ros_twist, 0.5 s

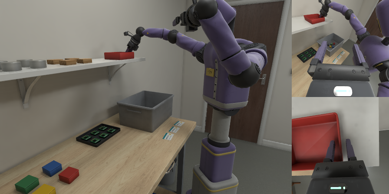R 414 -534 514, 44 -43 -79, -70 -71 0, 28. L 297 82 647, -16 -98 -7, -99 15 4, 68. Camera 638 738 561, -26 -92 -28, -96 27 -1

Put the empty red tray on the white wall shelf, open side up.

right_twist: {linear: {x: -0.013, y: 0.010, z: 0.053}, angular: {x: 0.00, y: 0.00, z: 0.00}}
right_gripper: {position: 0.068}
left_twist: {linear: {x: 0.000, y: 0.000, z: 0.000}, angular: {x: 0.00, y: 0.00, z: 0.00}}
left_gripper: {position: 0.068}
